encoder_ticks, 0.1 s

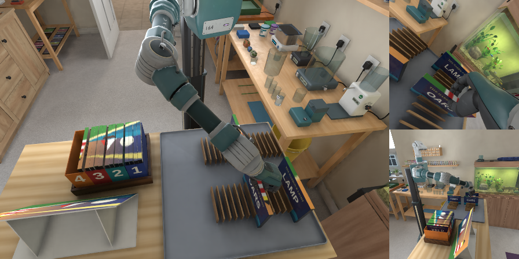R joints 84 28 -114 58 -45 39 110, 673 -93 137, 11 -4 -99, 27 96 -1, 10, tips 15 35 124, 23 60 125, 6 60 125, -10 41 65, -21 39 59. Torso joints 845. Base. Camera 856 -416 757, -60 27 -76, 40 92 1
3008,2366,754,2703,1534,2494,3296,10,15,35,124,23,60,125,6,60,125,-10,41,65,-21,39,59,845,0,0,2048

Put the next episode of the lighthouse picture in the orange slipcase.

3018,2369,752,2711,1532,2496,3304,0,18,58,114,21,48,120,5,48,119,-10,41,63,-21,39,57,845,0,0,2048
